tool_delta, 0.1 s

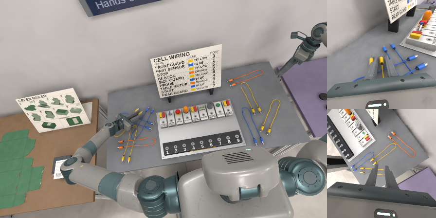R 513 883 641, -29 96 -4, 58 21 79, 26. L -348 1146 578, 55 53 64, 76 0 -65, 27. Base. Camera 1163, -13 88 46, 99 15 0

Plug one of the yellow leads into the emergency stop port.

R500500500 L499500502500500500499 B500500500
